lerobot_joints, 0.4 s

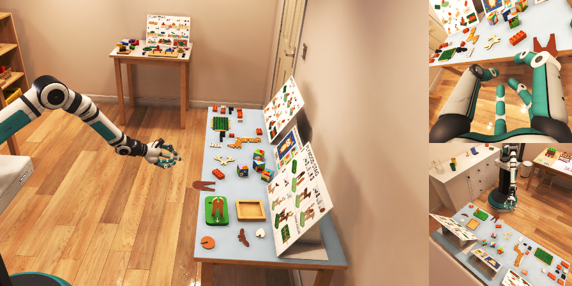R joints -43 56 90 33 -33 151, 681 487 96, 82 36 -45, -34 -32 -88, 27, tips 0 -18 146, 49 -16 147, 14 19 146, -13 19 147, -49 -16 147. Torso joints 644. Base. Camera 859 -914 1048, 1 85 -52, 100 2 5
{"j1.pos": -43.5, "j2.pos": 56.2, "j3.pos": 90.1, "j4.pos": 33.3, "j5.pos": -33.1, "j6.pos": 151.2, "grip.pos": 17, "thumb_x.pos": 0.0, "thumb_y.pos": -18.2, "thumb_z.pos": 146.4, "index_x.pos": 48.6, "index_y.pos": -15.9, "index_z.pos": 146.5, "middle_x.pos": 13.5, "middle_y.pos": 18.5, "middle_z.pos": 146.5, "ring_x.pos": -13.4, "ring_y.pos": 18.7, "ring_z.pos": 146.6, "little_x.pos": -48.6, "little_y.pos": -15.7, "little_z.pos": 146.6, "t1.pos": 644.4, "forward.pos": 0.0, "left.pos": 0.0, "turn_left.pos": 0.0}

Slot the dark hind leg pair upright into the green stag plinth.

{"j1.pos": -43.9, "j2.pos": 73.3, "j3.pos": 76.4, "j4.pos": 43.3, "j5.pos": -56.5, "j6.pos": 155.7, "grip.pos": 17, "thumb_x.pos": 0.0, "thumb_y.pos": -18.7, "thumb_z.pos": 146.2, "index_x.pos": 48.6, "index_y.pos": -16.0, "index_z.pos": 146.5, "middle_x.pos": 13.2, "middle_y.pos": 18.7, "middle_z.pos": 146.9, "ring_x.pos": -13.3, "ring_y.pos": 19.2, "ring_z.pos": 146.9, "little_x.pos": -48.7, "little_y.pos": -15.7, "little_z.pos": 146.5, "t1.pos": 644.4, "forward.pos": 0.2, "left.pos": -0.1, "turn_left.pos": 0.0}
